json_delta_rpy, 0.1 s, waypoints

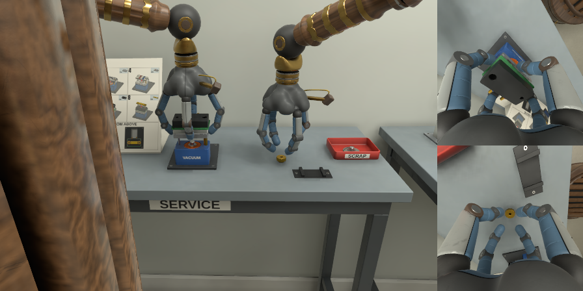R 614 -470 56, 0 0 -100, -29 96 0, 43, tips 0 -31 179, 31 0 179, 0 32 179, -31 0 179. L 640 -215 109, 6 -1 -100, -99 13 -6, 50, tips 0 34 178, 54 1 178, 0 -35 178, -55 1 178. Base. Camera -231 -221 465, 90 -7 -43, -9 -100 -2

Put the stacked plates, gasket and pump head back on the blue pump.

{"right": {"position": {"x": -0.2, "y": -0.3, "z": -12.1}, "rotation": {"roll": 0.0, "pitch": -0.1, "yaw": 0.0}, "thumb": {"thumb_x": 0.0, "thumb_y": -0.1, "thumb_z": 0.0}, "index": {"index_x": 0.5, "index_y": 0.0, "index_z": 0.2}, "middle": {"middle_x": 0.0, "middle_y": 0.4, "middle_z": 0.4}, "ring": {"ring_x": -0.1, "ring_y": 0.0, "ring_z": 0.0}}, "left": {"position": {"x": -0.2, "y": 0.4, "z": -3.8}, "rotation": {"roll": 0.2, "pitch": 0.1, "yaw": -0.1}, "grip": 0.18, "thumb": {"thumb_x": -1.0, "thumb_y": -19.0, "thumb_z": -9.0}, "index": {"index_x": -28.1, "index_y": 2.4, "index_z": -9.0}, "middle": {"middle_x": -1.5, "middle_y": 26.6, "middle_z": -12.7}, "ring": {"ring_x": 30.0, "ring_y": 2.0, "ring_z": -10.0}}, "base": {"forward": -0.1, "left": -0.4, "turn_left": 0.0}}
